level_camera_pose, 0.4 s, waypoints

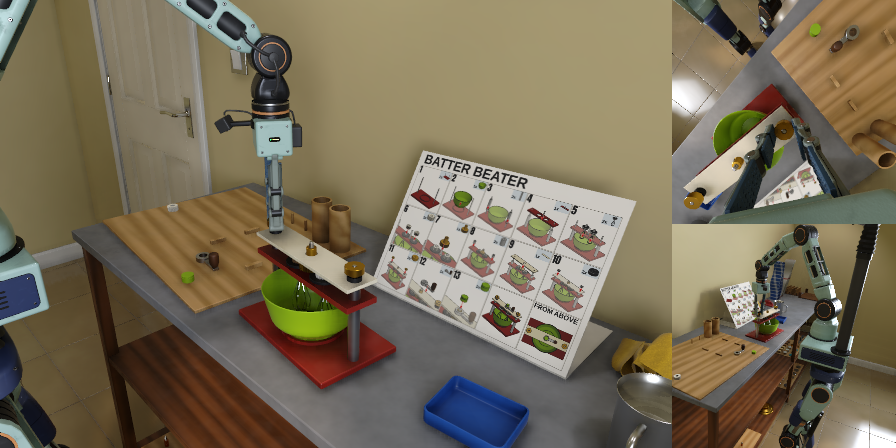R -112 365 903, -1 100 0, -21 0 98, 31. Base. Camera 559, 0 39 92, 100 0 0
R472591476499600500479500598031 B500500500

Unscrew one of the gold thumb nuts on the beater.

R473591476499600500412499547000
